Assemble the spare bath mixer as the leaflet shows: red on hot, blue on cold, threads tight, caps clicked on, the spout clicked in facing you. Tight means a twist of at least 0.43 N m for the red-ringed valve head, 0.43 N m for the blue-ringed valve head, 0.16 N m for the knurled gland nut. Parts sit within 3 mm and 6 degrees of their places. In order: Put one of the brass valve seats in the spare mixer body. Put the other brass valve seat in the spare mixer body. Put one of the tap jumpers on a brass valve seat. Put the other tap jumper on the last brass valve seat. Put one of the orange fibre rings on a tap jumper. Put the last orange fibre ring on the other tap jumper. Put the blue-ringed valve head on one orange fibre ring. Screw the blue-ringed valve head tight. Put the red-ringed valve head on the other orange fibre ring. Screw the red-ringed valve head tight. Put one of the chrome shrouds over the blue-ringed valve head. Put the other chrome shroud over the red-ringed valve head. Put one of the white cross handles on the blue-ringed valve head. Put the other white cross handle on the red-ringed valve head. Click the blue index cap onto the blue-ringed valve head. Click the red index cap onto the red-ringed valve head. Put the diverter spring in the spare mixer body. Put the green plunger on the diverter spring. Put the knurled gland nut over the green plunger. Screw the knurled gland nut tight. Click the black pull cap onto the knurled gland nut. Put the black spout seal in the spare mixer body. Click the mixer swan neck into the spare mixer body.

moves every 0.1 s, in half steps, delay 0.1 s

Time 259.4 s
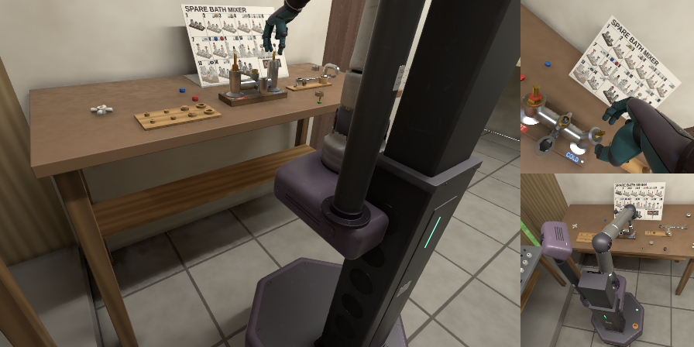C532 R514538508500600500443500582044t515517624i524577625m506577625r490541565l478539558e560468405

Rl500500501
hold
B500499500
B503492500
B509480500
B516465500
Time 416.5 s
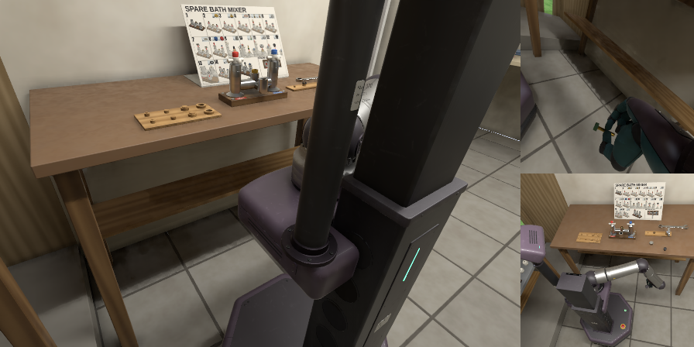C532 R584682483491599485413500549000t517537606i519553607m507544566r490541559l478541553e585554452

R500494500
hold
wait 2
R501484496501502498500
R504466491501504498500
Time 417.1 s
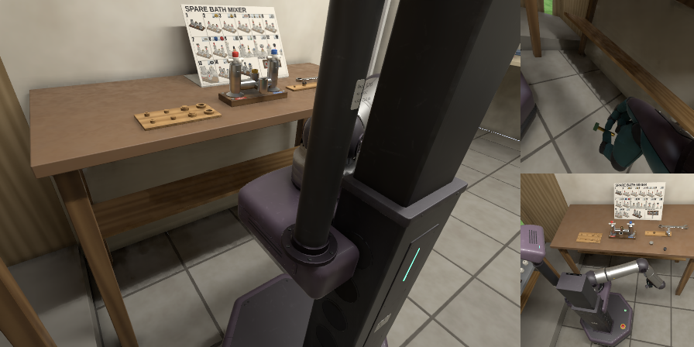C532 R584682483491599485413500549000t517537606i519553607m507544566r490541559l478541553e585553452

R508428482505508497500
R512396473509510494500
R517368465511512493500
R518356461512514491500e500352455
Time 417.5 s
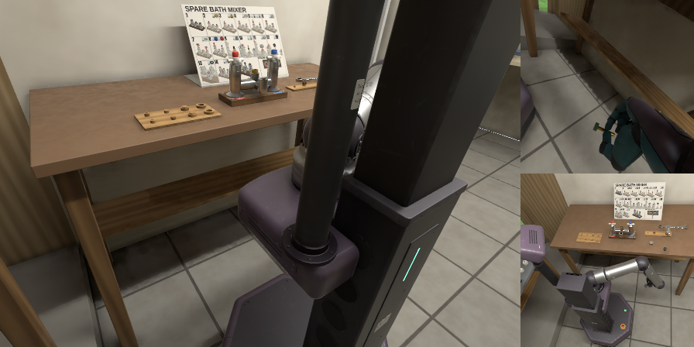C532 R586668480494599489416501554000t517537606i519553607m507544566r490541559l478541554e587537448

R517352459511516493500t501503499e492352447
R515352459510516491500i500497499
R514352462511516493500m500500499r500501499l501500499
R512350462509516494500t501504498i501496498
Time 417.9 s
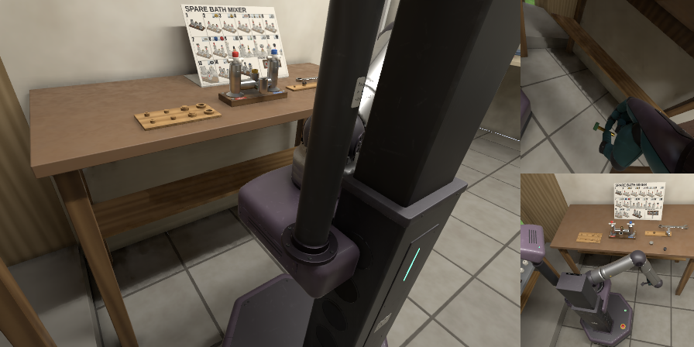C532 R588648475497600495420501560000t518537606i519553608m507544566r490541559l478541553e586519442

R510350463507516494500r500501498
R508350463505516495500m500501499
R506348466505516497500
R501348467504516499500e424398421
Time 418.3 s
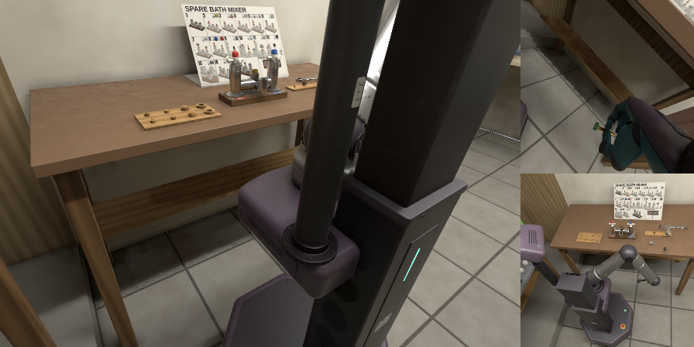C532 R590625469501600500426501567000t518537606i519553608m507544565r490542558l479541552e580498429

R497348470502516500500
R491348471500516500500
R486348475498516500500
R478348476499516502500
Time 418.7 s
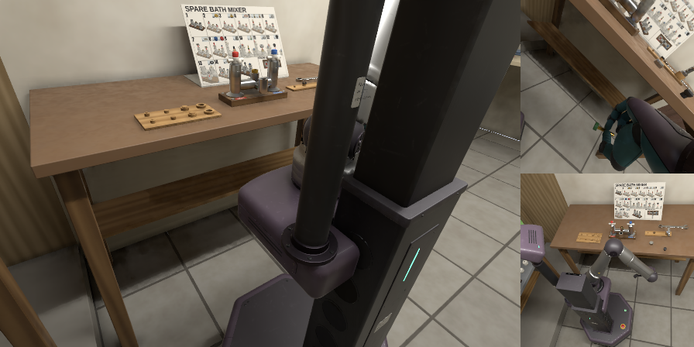C532 R590601465502600502432500573000t518537606i519553608m507545565r490542558l479541552e568482416

R469348483499516502500
R462350486499516502500
R451352493499514502500
R442354497499514502500
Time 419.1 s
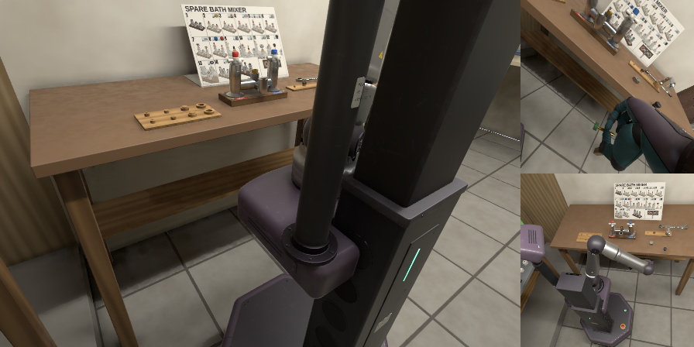C532 R585578462501600501439500579000t518537606i519553608m507545565r490542558l479541552e553472401

R431360502499512502500
R420364508498512500500
R409372517498512500500
R403378523500512500500
